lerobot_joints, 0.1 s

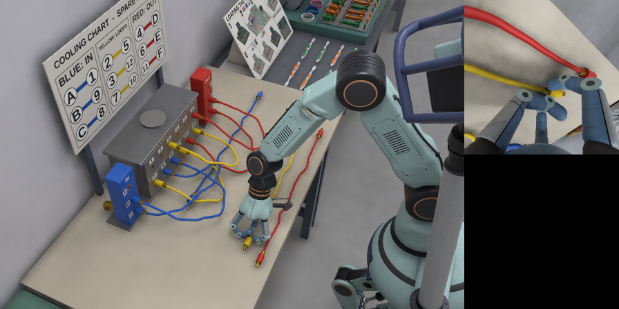R joints -13 21 121 37 29 -112, 375 174 861, 0 33 -94, -1 94 33, 27, tips 0 29 102, 15 9 132, -16 9 132. Torso joints 240. Base. Camera 89 896 2014, 30 -63 -72, -91 -42 -1
{"j1.pos": -12.7, "j2.pos": 21.5, "j3.pos": 121.5, "j4.pos": 37.3, "j5.pos": 28.9, "j6.pos": -111.5, "grip.pos": 19, "thumb_x.pos": 0.0, "thumb_y.pos": 28.6, "thumb_z.pos": 101.8, "index_x.pos": 15.4, "index_y.pos": 8.8, "index_z.pos": 132.4, "middle_x.pos": -15.5, "middle_y.pos": 8.7, "middle_z.pos": 132.3, "t1.pos": 240.0, "forward.pos": 0.0, "left.pos": 0.0, "turn_left.pos": 0.0}

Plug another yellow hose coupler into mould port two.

{"j1.pos": -12.7, "j2.pos": 21.4, "j3.pos": 121.5, "j4.pos": 37.3, "j5.pos": 28.8, "j6.pos": -111.5, "grip.pos": 17, "thumb_x.pos": 0.0, "thumb_y.pos": 28.6, "thumb_z.pos": 102.0, "index_x.pos": 11.0, "index_y.pos": 6.3, "index_z.pos": 133.5, "middle_x.pos": -11.2, "middle_y.pos": 6.3, "middle_z.pos": 133.4, "t1.pos": 240.0, "forward.pos": 0.0, "left.pos": 0.0, "turn_left.pos": 0.0}
